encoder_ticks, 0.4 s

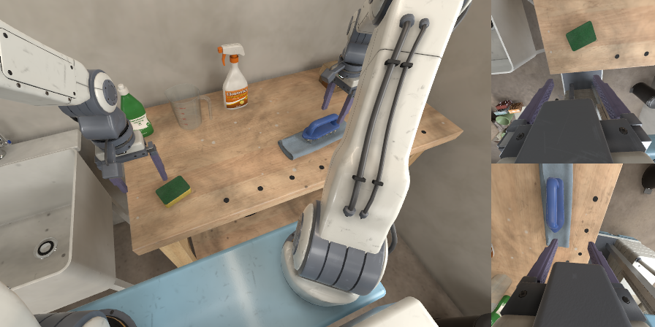R joints 39 34 93 0 52 45, 644 -477 1080, 0 0 -100, -99 -10 0, 60. L joints -18 12 127 0 41 18, 587 86 1097, 0 0 -100, 0 -100 0, 80. Torso joints 822. Camera 229 -27 1555, 56 -22 -80, -37 -93 0
2490,2440,3111,2051,2643,2562,60,1845,2186,3490,2048,2516,2251,80,822

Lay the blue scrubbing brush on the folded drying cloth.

done
